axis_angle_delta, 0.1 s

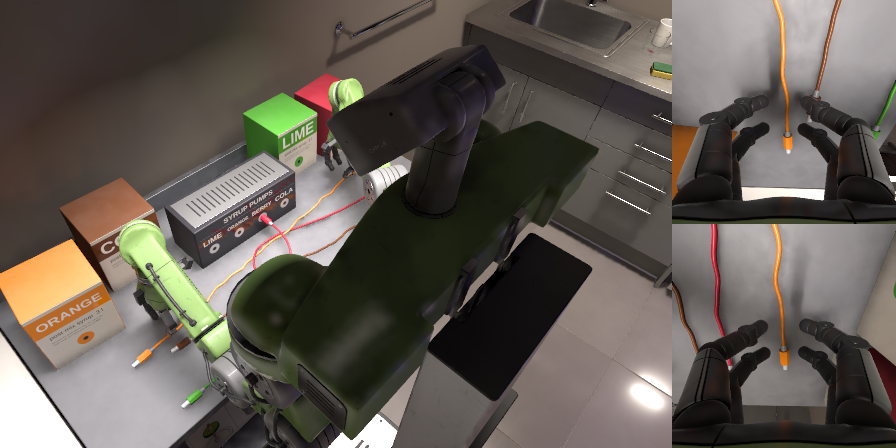R 565 -463 59, 0 -2 -100, 100 7 0, 34, tips 18 -25 146, 18 25 147, -18 25 147, -18 -25 147. L 488 198 62, 0 1 -100, -100 -4 0, 34, tips 19 25 147, 18 -25 147, -18 -25 147, -18 25 146. Base. Camera -165 403 1025, 44 -52 -73, -73 -68 4

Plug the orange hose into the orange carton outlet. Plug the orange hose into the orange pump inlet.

right position: 0.0 0.0 0.0; gripper: 3.4; thumb: 0.0 0.0 0.1; index: 0.0 0.0 0.0; middle: 0.0 0.0 0.0; ring: 0.0 0.0 0.0
left position: -0.1 2.0 -0.2; rotation: 0.04 0.01 1.00 5.3; gripper: 3.4; thumb: 0.0 0.0 0.0; index: 0.0 0.0 0.0; middle: 0.0 0.0 0.0; ring: 0.0 0.0 0.0
base: 0.0 0.0 0.0
